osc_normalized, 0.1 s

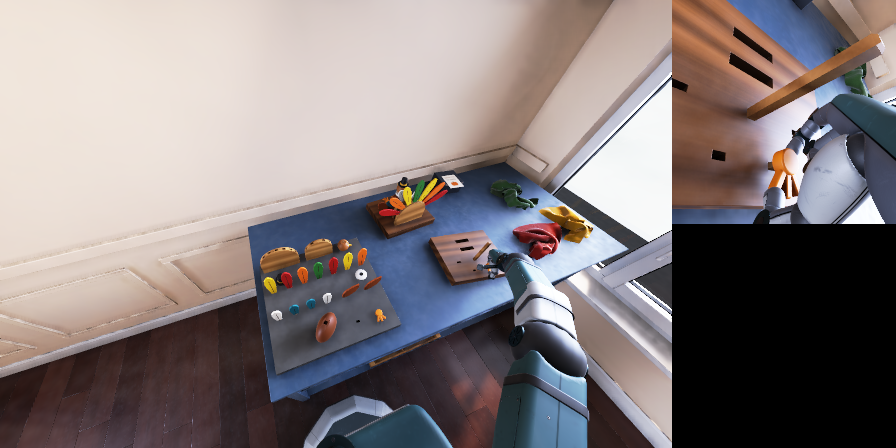R 697 448 46, 14 -12 -98, 67 74 0, 23, tips 16 21 106, 17 72 108, 6 45 63. Base. Head 70 50. Camera -33 246 855, 22 60 -77, 94 -34 0

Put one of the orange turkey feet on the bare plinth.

[0.000, 0.000, 0.000, 0.000, 0.000, 0.000, 0.84, 0.000, 0.000, 0.000, 0.000, 0.000, 0.000, 0.000, 0.000, 0.000, 0.000, 0.000, 0.000, 0.000, 0.000]
